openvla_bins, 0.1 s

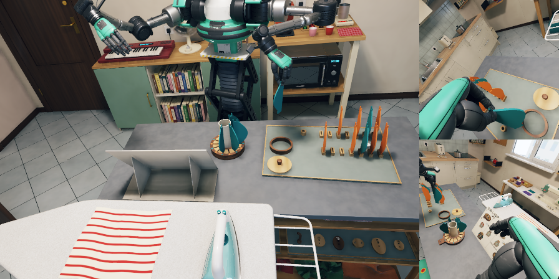R -363 -405 1230, 50 53 68, 45 52 -73, 96, tips 15 -12 123, 21 106 124, 4 106 125, -13 107 122, -28 104 102. L 305 -244 1218, 16 77 62, -73 -33 60, 0, tips 15 -40 125, 16 -54 126, 7 -44 66, -10 -41 59, -21 -41 54. Base. Camera 1764, -13 -76 -63

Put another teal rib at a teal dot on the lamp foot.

128 128 128 128 128 128 255 128 128 128 128 128 128 128 128 128 128 128 128 128 128 128 109 131 130 128 134 134 0 128 128 128 128 128 128 128 128 128 128 128 128 128 128 128 128 128 128
